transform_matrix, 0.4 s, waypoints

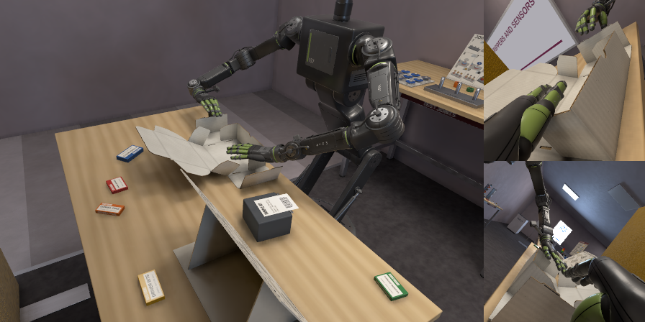R 439 -251 77, 5 67 -74, 2 74 67, 96, tips 15 -12 123, 21 104 125, 4 106 126, -13 107 121, -28 104 102. L 449 80 16, 16 -38 -91, -53 75 -41, 31, tips 58 -103 75, 27 -143 97, 4 -154 102, -18 -145 97, -36 -118 91. Base. Camera 1045 998 729, -44 -72 -53, -87 50 3
right matrix: -0.999 0.016 0.052 0.439 0.047 0.740 0.671 -0.251 -0.027 0.672 -0.740 0.077; gripper: 0.096; thumb: 0.015 -0.012 0.123; index: 0.021 0.104 0.125; middle: 0.004 0.106 0.126; ring: -0.013 0.107 0.121; little: -0.028 0.104 0.102
left matrix: -0.834 -0.527 0.163 0.449 -0.546 0.747 -0.379 0.080 0.078 -0.405 -0.911 0.016; gripper: 0.031; thumb: 0.058 -0.103 0.075; index: 0.027 -0.143 0.097; middle: 0.004 -0.154 0.102; ring: -0.018 -0.145 0.097; little: -0.036 -0.118 0.091
base: 0.000 0.000 0.000

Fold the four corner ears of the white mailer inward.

right matrix: -0.999 0.016 0.051 0.438 0.046 0.740 0.671 -0.251 -0.027 0.673 -0.740 0.077; index: 0.021 0.106 0.125; middle: 0.004 0.106 0.125; little: -0.028 0.105 0.103
left matrix: -0.834 -0.526 0.168 0.448 -0.548 0.752 -0.366 0.078 0.066 -0.397 -0.916 -0.003; ring: -0.018 -0.146 0.097; little: -0.036 -0.118 0.092
